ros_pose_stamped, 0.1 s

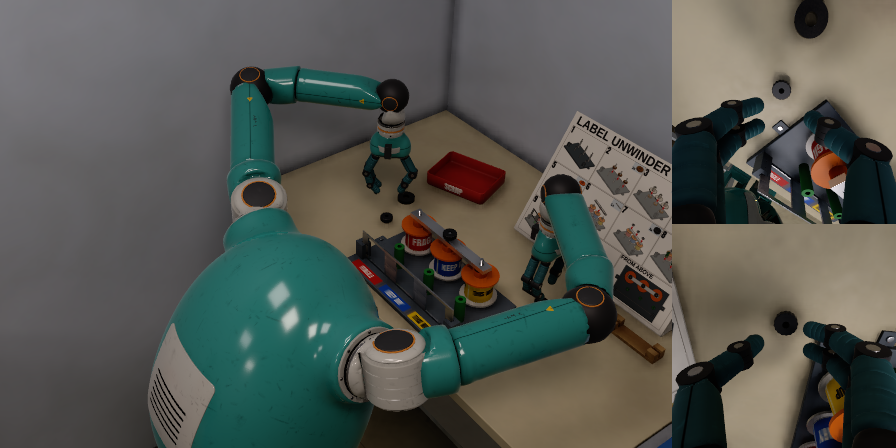R 564 -66 909, 0 1 -100, -98 -21 -1, 37, tips 0 -28 145, 12 26 146, -12 26 146. L 452 338 954, -1 0 -100, 73 -68 -1, 37, tips 0 28 145, 12 -27 146, -12 -26 146. Base. Camera -437 -959 2104, 39 68 -63, 86 -51 -2
right_pose: {position: {x: 0.5637, y: -0.0658, z: 0.9095}, orientation: {x: -0.778, y: 0.628, z: 0.001, w: 0.004}}
right_gripper: {position: 0.0369}
right_thumb: {thumb_x: 0.0000, thumb_y: -0.0280, thumb_z: 0.1455}
right_index: {index_x: 0.0115, index_y: 0.0260, index_z: 0.1463}
right_middle: {middle_x: -0.0115, middle_y: 0.0261, middle_z: 0.1461}
left_pose: {position: {x: 0.4520, y: 0.3380, z: 0.9536}, orientation: {x: -0.916, y: -0.401, z: 0.003, w: 0.003}}
left_gripper: {position: 0.0374}
left_thumb: {thumb_x: 0.0000, thumb_y: 0.0279, thumb_z: 0.1453}
left_index: {index_x: 0.0115, index_y: -0.0268, index_z: 0.1463}
left_middle: {middle_x: -0.0115, middle_y: -0.0263, middle_z: 0.1465}
base: {forward: 0.0000, left: 0.0000, turn_left: 0.000}

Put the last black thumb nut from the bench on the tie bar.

right_pose: {position: {x: 0.5637, y: -0.0659, z: 0.9096}, orientation: {x: -0.778, y: 0.628, z: 0.001, w: 0.004}}
right_gripper: {position: 0.0366}
right_thumb: {thumb_x: 0.0000, thumb_y: -0.0281, thumb_z: 0.1454}
right_index: {index_x: 0.0115, index_y: 0.0261, index_z: 0.1463}
left_pose: {position: {x: 0.4513, y: 0.3417, z: 0.9211}, orientation: {x: -0.836, y: -0.549, z: 0.002, w: 0.004}}
left_gripper: {position: 0.0372}
left_thumb: {thumb_x: 0.0000, thumb_y: 0.0284, thumb_z: 0.1460}
left_index: {index_x: 0.0115, index_y: -0.0272, index_z: 0.1462}
left_middle: {middle_x: -0.0115, middle_y: -0.0261, middle_z: 0.1465}
base: {forward: 0.0001, left: 0.0000, turn_left: 0.000}
